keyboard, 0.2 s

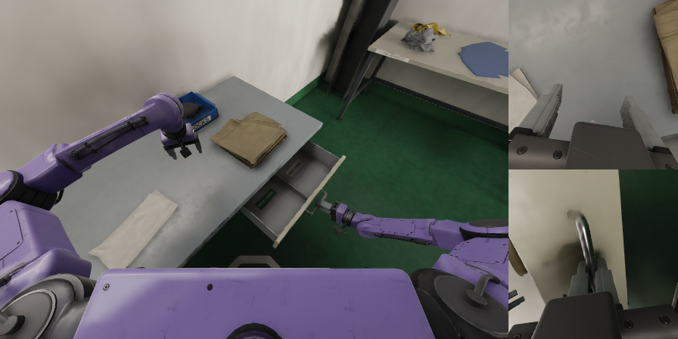R 307 767 300, -69 39 61, 29 92 -26, 12. L -247 489 392, -9 98 15, 94 3 34, 80. Base. Head 0 57. Camera 1453, 0 84 54, 100 0 0

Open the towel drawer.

R> d8 r1 s8 x4
